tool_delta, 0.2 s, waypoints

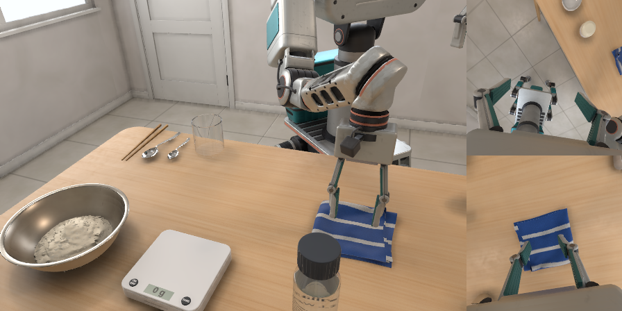R 206 474 547, -6 99 -14, -92 0 40, 66. L 565 250 861, 0 100 0, -93 0 -37, 144. Camera 534, -3 52 86, 100 7 0

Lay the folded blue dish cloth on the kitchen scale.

R500500500500500499496 L500500500
